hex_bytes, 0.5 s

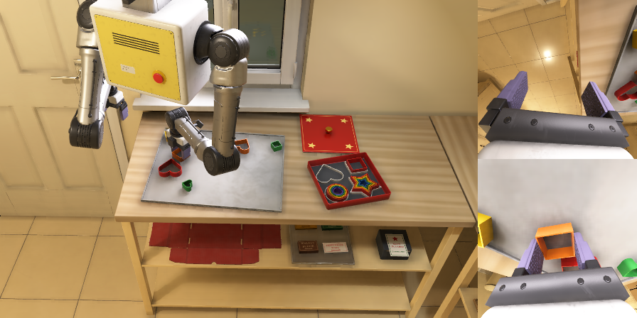R -237 1285 1395, 0 100 0, 75 0 -66, 53. L -513 1171 1507, 0 100 0, 92 0 -40, 94. Base. Camera 1319, 0 69 72, 100 0 0

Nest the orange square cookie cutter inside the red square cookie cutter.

8068206E8800800800797800800800800800800000800800800
